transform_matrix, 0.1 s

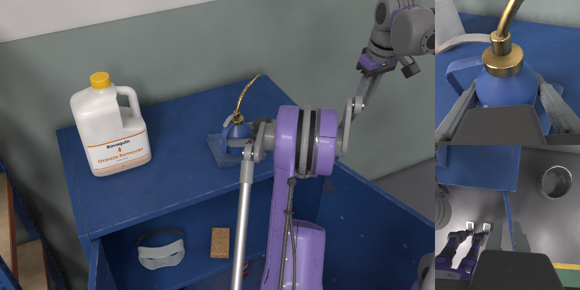R 424 -302 1102, 14 1 -99, 1 -100 0, 14. L 612 -43 950, 78 45 -45, 50 -87 0, 76. Camera -190 335 1680, 70 -29 -65, -40 -92 -3
right matrix: 0.990 0.009 0.143 0.424 0.008 -1.000 0.006 -0.302 0.143 -0.005 -0.990 1.102; gripper: 0.014
left matrix: 0.388 0.499 0.775 0.612 0.226 -0.867 0.445 -0.043 0.894 0.002 -0.448 0.950; gripper: 0.076

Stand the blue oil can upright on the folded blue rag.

right matrix: 0.990 0.009 0.143 0.423 0.009 -1.000 0.006 -0.302 0.143 -0.005 -0.990 1.102
left gripper: 0.080
